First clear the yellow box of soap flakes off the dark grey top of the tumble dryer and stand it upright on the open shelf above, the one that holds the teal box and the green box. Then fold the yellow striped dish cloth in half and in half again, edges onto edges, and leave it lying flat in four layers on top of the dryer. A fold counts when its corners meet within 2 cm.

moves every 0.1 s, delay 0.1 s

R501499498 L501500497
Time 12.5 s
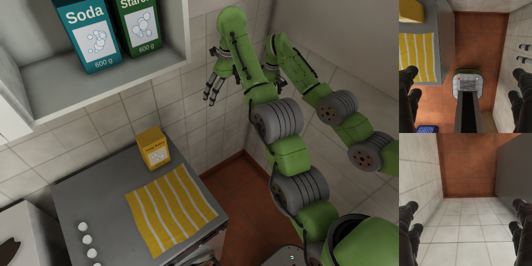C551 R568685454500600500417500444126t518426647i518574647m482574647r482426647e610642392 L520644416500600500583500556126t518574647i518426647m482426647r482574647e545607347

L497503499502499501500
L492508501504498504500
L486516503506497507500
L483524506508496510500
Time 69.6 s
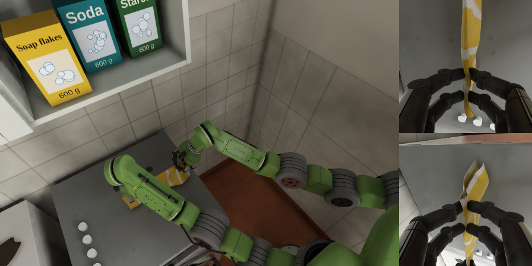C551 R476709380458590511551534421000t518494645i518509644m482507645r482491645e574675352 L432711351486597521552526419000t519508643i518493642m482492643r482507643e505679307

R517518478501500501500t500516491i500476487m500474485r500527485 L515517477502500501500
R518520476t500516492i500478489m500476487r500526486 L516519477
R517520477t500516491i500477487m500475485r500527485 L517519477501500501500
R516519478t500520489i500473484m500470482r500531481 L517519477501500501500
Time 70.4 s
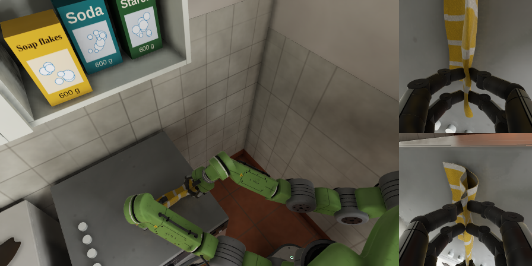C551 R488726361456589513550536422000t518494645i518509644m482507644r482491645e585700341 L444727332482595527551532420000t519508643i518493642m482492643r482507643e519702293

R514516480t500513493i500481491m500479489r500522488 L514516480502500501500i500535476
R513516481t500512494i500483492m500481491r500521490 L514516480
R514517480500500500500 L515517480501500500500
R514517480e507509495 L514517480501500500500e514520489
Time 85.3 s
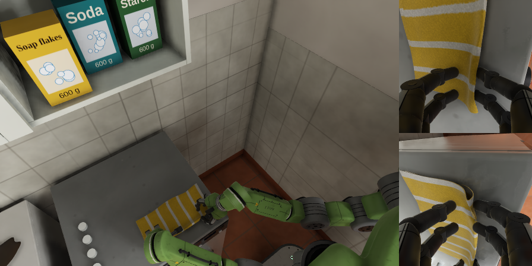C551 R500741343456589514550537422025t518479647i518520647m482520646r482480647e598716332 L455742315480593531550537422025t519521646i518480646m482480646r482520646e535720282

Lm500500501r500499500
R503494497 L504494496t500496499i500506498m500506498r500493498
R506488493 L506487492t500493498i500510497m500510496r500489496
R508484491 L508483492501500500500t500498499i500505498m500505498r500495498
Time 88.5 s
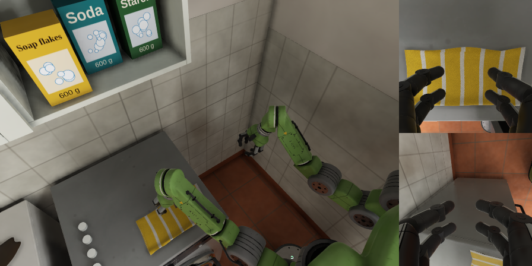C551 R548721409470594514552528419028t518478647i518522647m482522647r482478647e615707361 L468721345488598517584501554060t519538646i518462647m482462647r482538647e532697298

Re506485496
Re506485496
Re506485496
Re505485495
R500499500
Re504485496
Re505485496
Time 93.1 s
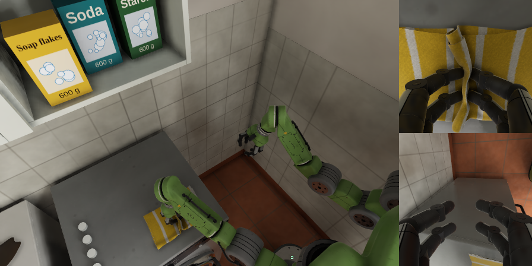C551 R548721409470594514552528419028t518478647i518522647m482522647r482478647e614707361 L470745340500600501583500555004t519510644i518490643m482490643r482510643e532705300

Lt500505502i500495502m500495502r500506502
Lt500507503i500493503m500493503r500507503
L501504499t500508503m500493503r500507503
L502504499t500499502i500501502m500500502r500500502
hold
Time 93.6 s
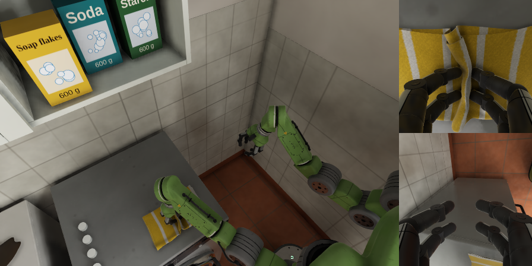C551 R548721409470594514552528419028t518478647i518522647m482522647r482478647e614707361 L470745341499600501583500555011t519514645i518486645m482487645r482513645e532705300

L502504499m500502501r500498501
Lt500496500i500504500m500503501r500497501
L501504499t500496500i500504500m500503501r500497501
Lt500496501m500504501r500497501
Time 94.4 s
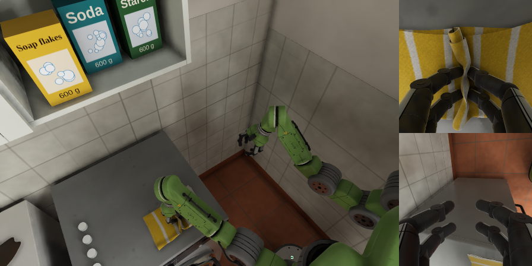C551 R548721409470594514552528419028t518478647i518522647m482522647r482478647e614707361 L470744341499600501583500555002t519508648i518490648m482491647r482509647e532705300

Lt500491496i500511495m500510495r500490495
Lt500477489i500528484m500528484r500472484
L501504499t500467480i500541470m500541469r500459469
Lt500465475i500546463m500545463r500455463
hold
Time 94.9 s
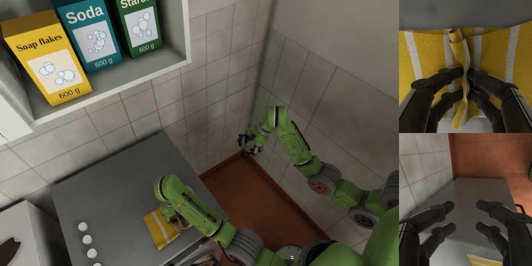C551 R547721410470594514552528419028t518478647i518522647m482522647r482478647e614707361 L470744341500600501583500555000t519506647i518491647m482492647r482508647e532704300

Lt500466476i500545464r500455464
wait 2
L498495499499500500500
L495486500498500501500
L492478501498500502500
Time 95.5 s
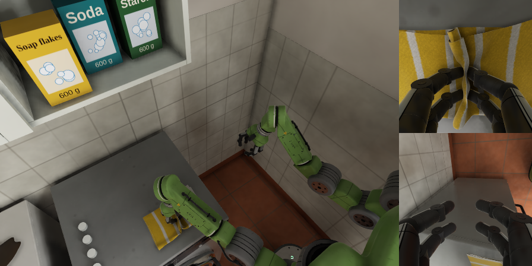C551 R547721410470594514552528419028t518478647i518522647m482522647r482478647e614707361 L469743340499600500583501555000t519506647i518491647m482492647r482508647e532704300

L492474501498500502500
L493475501498500502500
L495480501
L498489500499500501500
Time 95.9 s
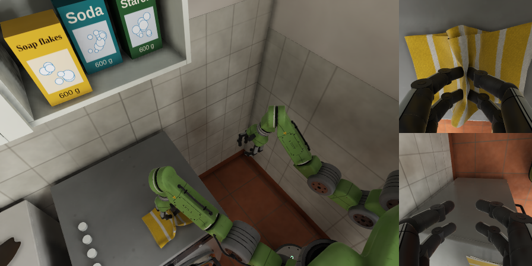C551 R547721409470594514552528419028t518478647i518522647m482522647r482478647e614707361 L465733341497600497583504555000t519506647i518491647m482492647r482508647e529696302

hold
hold
hold
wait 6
L498491500500500501500
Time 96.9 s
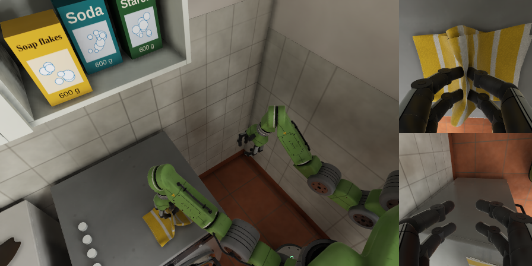C551 R547721410470594514552528419028t518478647i518522647m482522647r482478647e614707361 L465732341496600496583505555000t519506647i518491647m482492647r482508647e528694303

L495483501499500502500
L492477502498500503500
L489475502498500504500
L486474502498500504500
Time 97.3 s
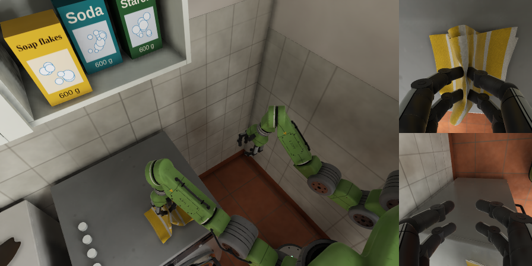C551 R547721409470594514552528419028t518478647i518522647m482522647r482478647e614707361 L461725342493600494583509555000t519506647i518491647m482492647r482508647e526690304

L484475502498500504500e487487509
L483477502498500504500e485490510
L481478503498500504500
L480480503498501505500
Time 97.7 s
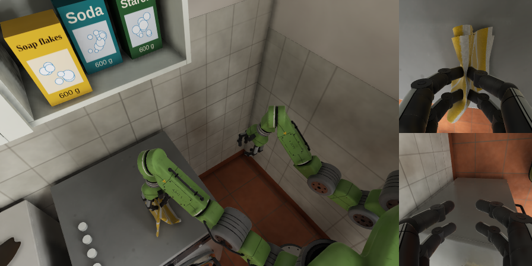C551 R547721410470594514552528419028t518478647i518522647m482522647r482478647e614707361 L453715343488599491582514555000t519506647i518491647m482492647r482508647e521683308

L480481503498501505500
L483484502499500504500
L488488502m500545464
L494494501500500502500
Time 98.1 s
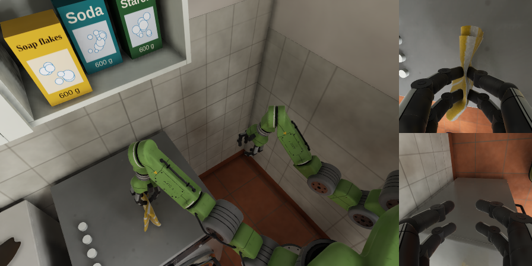C551 R547721410470594514552528419028t518478647i518522647m482522647r482478647e614707361 L445708344484598489582519554000t519506647i518491647m482492647r482508647e515678312

hold
hold
hold
hold
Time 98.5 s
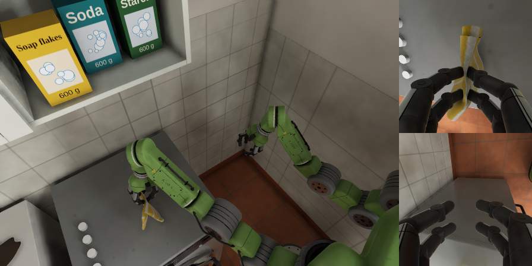C551 R547721410470594514552528419028t518478647i518522647m482522647r482478647e614707361 L443707344483598489582520554000t519506647i518491647m482492647r482508647e513677312

hold
hold
hold
L502498499
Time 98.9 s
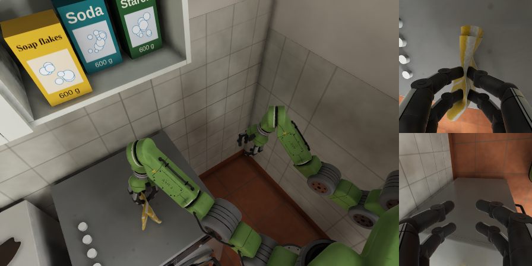C551 R547721410470594514552528419028t518478647i518522647m482522647r482478647e614707361 L443707344483598489582521554000t519506647i518491647m482492647r482508647e513678312

hold
hold
hold
hold
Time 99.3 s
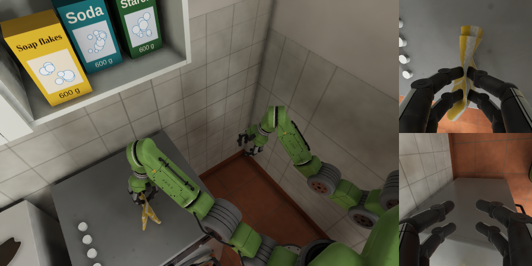C551 R547721410470594514552528419028t518478647i518522647m482522647r482478647e614707361 L443707344483598489582521554000t519506647i518491647m482492647r482508647e513677312

hold
hold
hold
hold
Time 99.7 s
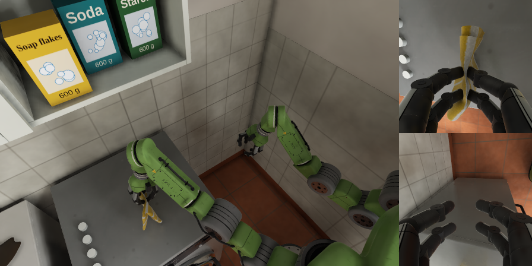C551 R547721410470594514552528419028t518478647i518522647m482522647r482478647e614707361 L443707344483598489582521554000t519506647i518491647m482492647r482508647e513677312

hold
hold
hold
hold
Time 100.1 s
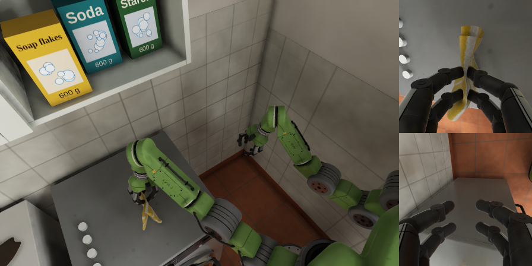C551 R547721410470594514552528419028t518478647i518522647m482522647r482478647e614707361 L443707344483598489582521554000t519506647i518491647m482492647r482508647e513677312

hold
hold
hold
L503500501499500501500
L509503504498500503500
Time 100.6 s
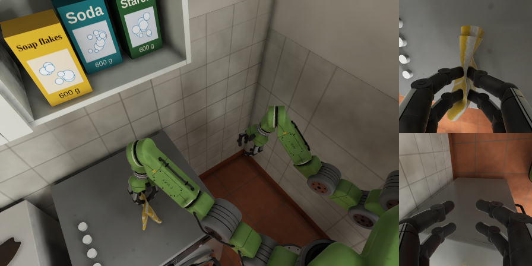C551 R547721410470594514552528419028t518478647i518522647m482522647r482478647e614707361 L443707344483598489582521554000t519506647i518491647m482492647r482508647e513677312

L516507509497500505500
L521511513496500506500
L524513515495500506500
L525514515495500505500e521515508
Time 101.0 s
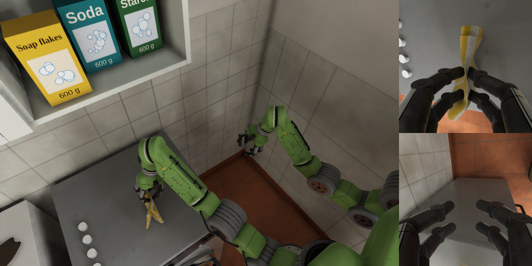C551 R547721409470594514552528419028t518478647i518522647m482522647r482478647e614707361 L449710348476596485580528553000t519506647i518491647m482492647r482507646e519683314

L526515516496500505500e521510506
L525515515497500504500
L525516515498500503500
L523516514498500502500
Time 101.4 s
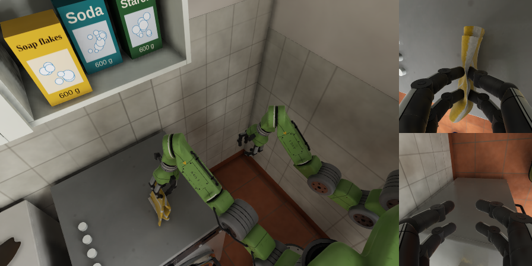C551 R547721410470594514552528419028t518478647i518522647m482522647r482478647e614707361 L459717354469593480578537551000t519506647i518491647m482492647r482507646e528689317

L522517514498500502500
L520517513
L520517511
L519517511
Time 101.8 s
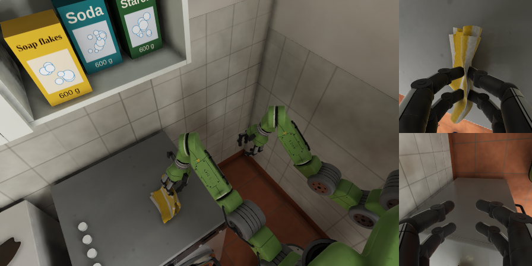C551 R547721410470594513552528419028t518478647i518522647m482522647r482478647e614707361 L468724360466592478577540550000t519506647i518491647m482492647r482507646e535695318

L519517511
L519518511
L519518512e508512504
Re499500501 L518518511500499501500e508513505
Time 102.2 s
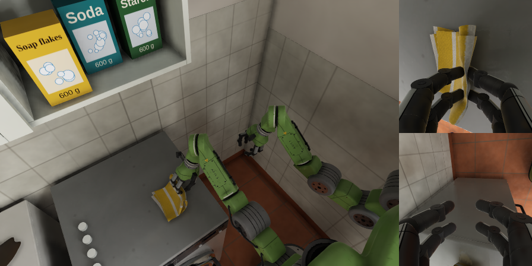C551 R547721410470594514552528419028t518478647i518522647m482522647r482478647e614707361 L476732365467592478577540550000t519506647i518491647m482492647r482507646e539698319

L518517511
L516515509
L513512507
L507506504
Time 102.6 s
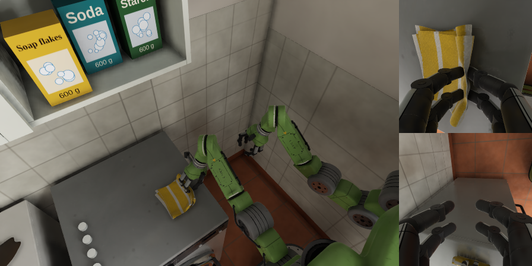C551 R547721410470594514552528419028t518478647i518522647m482522647r482478647e614707361 L483740370466591478576541550000t519506647i518491647m482492647r482507646e543703320

L503502501
hold
hold
hold
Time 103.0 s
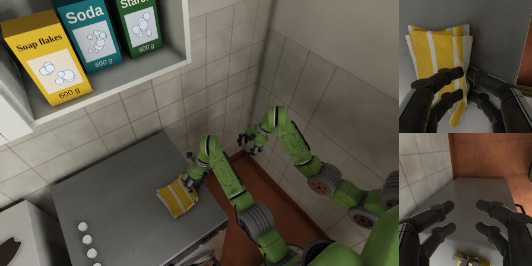C551 R547721410470594514552528419028t518478647i518522647m482522647r482478647e614707361 L484742371466591478576541550000t519506647i518491647m482492647r482507646e544704321

hold
hold
L500499499
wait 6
Lt500470479i500542469m500541468r500460469
Lt500487491i500523486m500522486r500479487
Lt500508498i500497497m500496497r500504498
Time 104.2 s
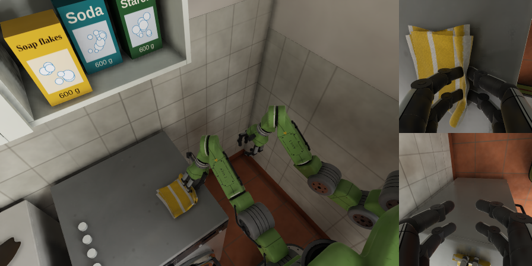C551 R547721410470594514552528419028t518478647i518522647m482522647r482478647e614707361 L484742371466591478576540550000t519506647i518491647m482492647r482507646e544704321

Lt500515500i500487500m500486500r500515500
Lt500517501i500484501m500485501r500517501
Lt500511502i500487502
Lt500503501i500495501m500496501r500505501
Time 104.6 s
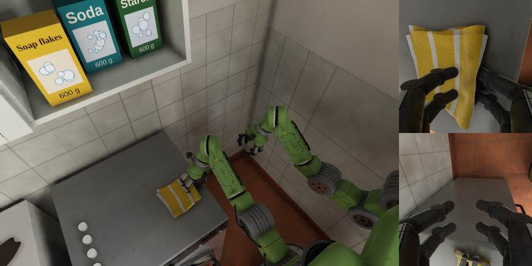C551 R547721410470594514552528419028t518478647i518522647m482522647r482478647e614707361 L484742371466591478576541550026t519522646i518480646m482480646r482521646e544704321

Lr500500501
L504498501t500497499i500504499m500505499r500496499
L510495505t500493498i500511497m500511497r500490497
L515490509t500496499i500507498m500507498r500494498
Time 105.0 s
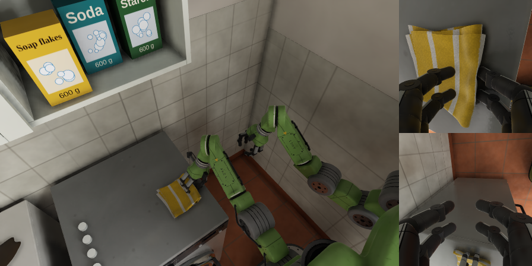C551 R547721410470594514552528419028t518478647i518522647m482522647r482478647e614707361 L485741372466591478576541550026t519521646i518479646m482480646r482521646e544704321

L516487510t500509501i500492501m500491501r500508501
L512479508503501499500t500523501i500475502m500474502r500524502
L504467506507501498500t500525500i500472501m500471501r500527501
L493459501510501497500i500480500
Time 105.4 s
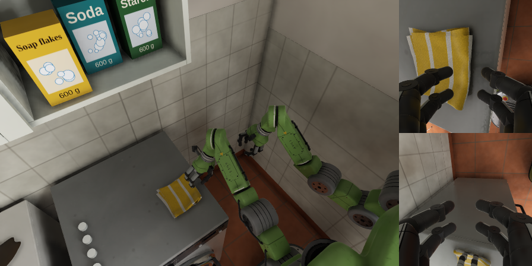C551 R547721410470594513552528419028t518478647i518522647m482522647r482478647e614707361 L490734376466592481577538551049t519534647i518469647m482469647r482531647e546699322

Re499499501 L480457495513501496500t500507500r500510500e484482493
L471458490515501495500e478483490
L466461489514501495500e476483490
L471469490512501496500
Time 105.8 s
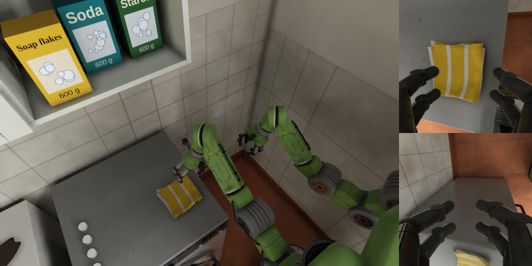C551 R547721410470594514552528419028t518478647i518522647m482522647r482478647e615706361 L481716375472596500580523556074t519545647i518455646m482455646r482545647e540691319

L479478492509501498500
L489487495505501499500
L496494498
hold
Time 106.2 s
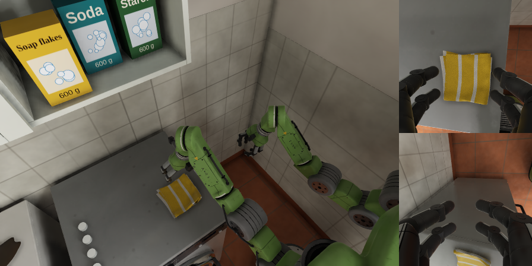C551 R547721410470594514552528419028t518478647i518522647m482522647r482478647e615706361 L473708372476597510581514557074t519545647i518455646m482455646r482545647e534686316

hold
hold
hold
L496506501500500499500t500505500i500495500m500495500r500505500
L490513504501499497500
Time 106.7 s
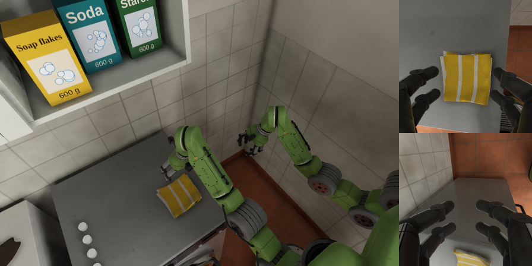C551 R547721410470594514552528419028t518478647i518522647m482522647r482478647e615706361 L473709373476597510581514557074t519545647i518455646m482454646r482546647e533686316

L484522507501499495500
L479528509501499494500i500498500
L478531510501499493500
L478530509501499493500
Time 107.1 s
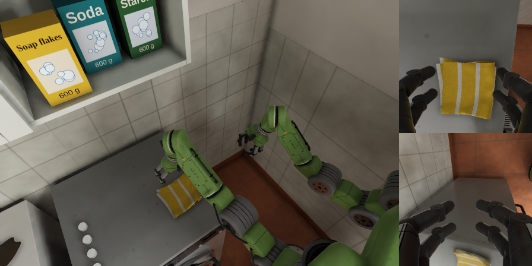C551 R547721410470594514552528419028t518478647i518522647m482522647r482478647e615706361 L465719376484598510581507558084t519550647i518450647m482450646r482550647e527687318

L483527508501499495500
Re499499501 L488524507501499497500e486509507
L492523506
L495522505
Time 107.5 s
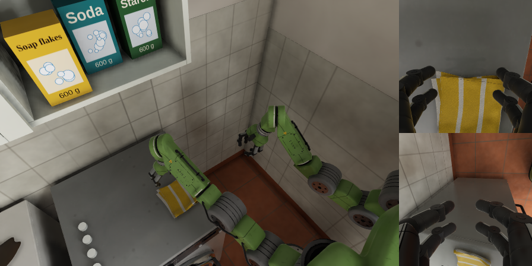C551 R547721409470594514552528419028t518478647i518522647m482522647r482478647e615706361 L458731380492599510581500559084t519550647i518450647m482450646r482550647e519688322

L497519504
L499516502
L501508501
hold
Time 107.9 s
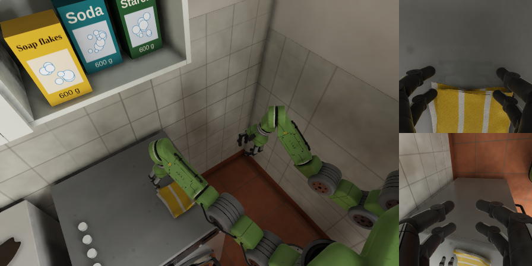C551 R547721410470594514552528419028t518478647i518522647m482522647r482478647e615706361 L456739381492599511581500559084t519550647i518450647m482450646r482550647e518692323

hold
hold
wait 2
L502503500500499501500
L502507500499498502500
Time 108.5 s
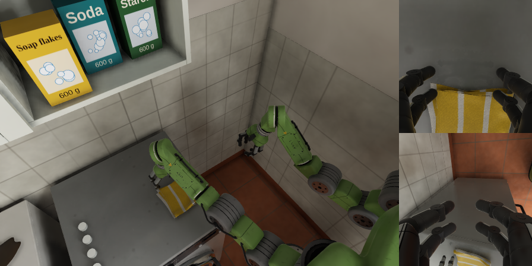C551 R547721410470594514552528419028t518478647i518522647m482522647r482478647e615706361 L456739382491599511580500559084t519550647i518450647m482450646r482550647e518693323

L503508500499498502500
L503506499499498501500
L502503499499498501500
hold
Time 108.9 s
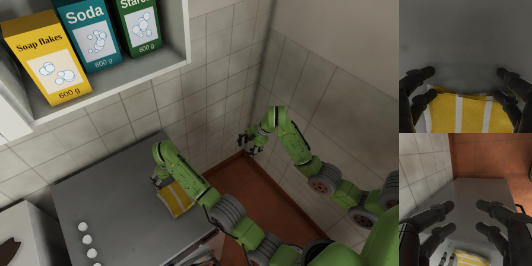C551 R547721410470594514552528419028t518478647i518522647m482522647r482478647e615706361 L457743382489599509579503562084t519550647i518450647m482450646r482550647e519695323

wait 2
L501500499
L501501499
L502501500
L502501500
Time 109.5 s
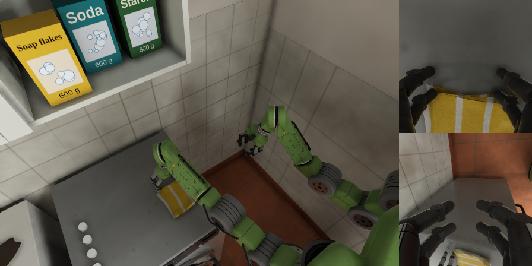C551 R547721410470594514552528419028t518478647i518522647m482522647r482478647e615706361 L457743382488599509578504562084t519550647i518450647m482450646r482550647e519696323

L502502499
hold
Lr500501500
hold
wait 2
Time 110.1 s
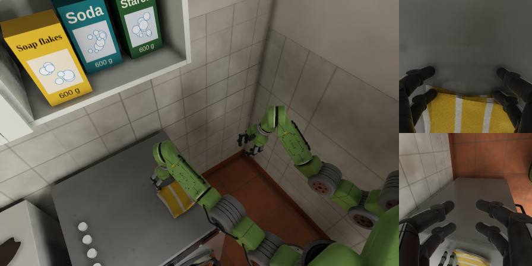C551 R547721410470594514552528419028t518478647i518522647m482522647r482478647e615706361 L457744382489599509578503562084t519550647i518450647m482450646r482550646e519696323

L501502499500500499500r500501500
L501502499501500499500
L501502499
Lt500502500i500498500m500498500r500503500
L502502500500500500500m500497500r500504500
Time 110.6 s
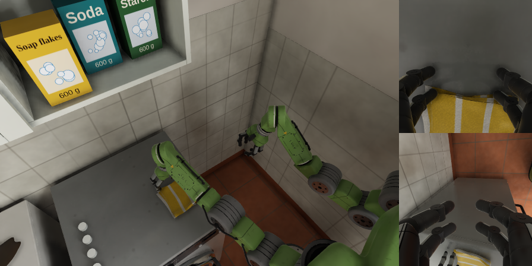C551 R547721410470594514552528419028t518478647i518522647m482522647r482478647e615706361 L457744382490599510578501562084t519550647i518450647m482450646r482550646e519695323

L503502501t500502500i500498500m500496500
Lt500503500i500497500m500496500r500506500
L504501501m500496500r500507500
Lr500508501
hold
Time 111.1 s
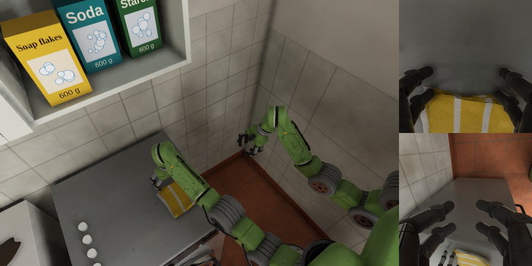C551 R547721409470594514552528419028t518478647i518522647m482522647r482478647e615706361 L457744382491599510578501563091t519554647i518447647m482446646r482553646e519695323

hold
Lm500501500r500503500
Lr500502500
hold
L502501500500500500500m500501500r500501499
L501499500503501497500
L501497499505501494500r500500499
